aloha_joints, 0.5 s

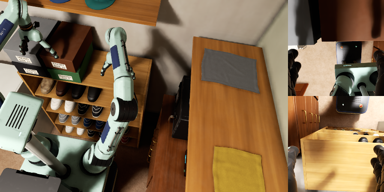R joints -9 10 13 81 -62 120 -110, 489 -225 447, 0 0 -100, 0 100 0, 152, tips 0 -92 177, 15 90 178, -15 90 178. L joints -34 13 -15 66 -68 138 53, 490 224 513, 0 0 -100, 0 -100 0, 152, tips 0 92 177, 15 -91 178, -15 -91 178. Torso joints 521. Camera -247 -434 1398, 54 3 -84, 16 -98 7
[-0.586, 0.230, -0.259, 1.145, -1.194, 2.400, 0.920, 1.00, 0.000, 0.092, 0.177, 0.015, -0.091, 0.178, -0.015, -0.091, 0.178, -0.157, 0.167, 0.232, 1.406, -1.082, 2.103, -1.925, 1.00, 0.000, -0.092, 0.177, 0.015, 0.090, 0.178, -0.015, 0.090, 0.178, 0.521]

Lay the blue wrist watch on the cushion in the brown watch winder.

[-0.587, 0.229, -0.259, 1.146, -1.194, 2.400, 0.921, 1.00, 0.000, 0.092, 0.177, 0.015, -0.091, 0.178, -0.015, -0.091, 0.178, -0.151, 0.139, 0.219, 1.434, -1.103, 2.061, -1.840, 1.00, 0.000, -0.087, 0.179, 0.015, 0.086, 0.179, -0.015, 0.086, 0.179, 0.521]
